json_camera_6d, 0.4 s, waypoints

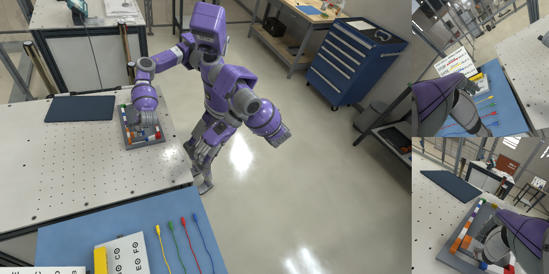R -353 -24 1148, -26 67 69, -36 -73 58, 10, tips 15 34 124, 24 59 126, 6 60 125, -10 41 58. L 14 46 795, -11 65 75, 81 -38 44, 96, tips 15 12 123, 21 -106 124, 4 -106 125, -13 -107 122. Base. Camera 978, 11 -65 -75
{"right": {"position": [-0.353, -0.024, 1.148], "rotation": [-0.895, 0.095, -0.435, -0.358, -0.733, 0.578], "gripper": 0.010, "thumb": [0.015, 0.034, 0.124], "index": [0.024, 0.059, 0.126], "middle": [0.006, 0.060, 0.125], "ring": [-0.010, 0.041, 0.058]}, "left": {"position": [0.014, 0.046, 0.795], "rotation": [-0.571, -0.661, 0.488, 0.814, -0.378, 0.441], "gripper": 0.096, "thumb": [0.015, 0.012, 0.123], "index": [0.021, -0.106, 0.124], "middle": [0.004, -0.106, 0.125], "ring": [-0.013, -0.107, 0.122]}, "base": [0.000, 0.000, 0.000]}

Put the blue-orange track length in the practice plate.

{"right": {"position": [-0.352, -0.014, 1.156], "rotation": [-0.894, 0.093, -0.437, -0.360, -0.731, 0.580], "gripper": 0.000, "thumb": [0.016, 0.040, 0.122], "index": [0.023, 0.055, 0.124], "middle": [0.006, 0.057, 0.124], "ring": [-0.010, 0.041, 0.058]}, "left": {"position": [0.015, 0.044, 0.795], "rotation": [-0.571, -0.661, 0.487, 0.814, -0.378, 0.441], "gripper": 0.096, "thumb": [0.015, 0.012, 0.123], "index": [0.021, -0.106, 0.124], "middle": [0.004, -0.106, 0.125], "ring": [-0.013, -0.107, 0.122]}, "base": [0.000, 0.000, 0.000]}
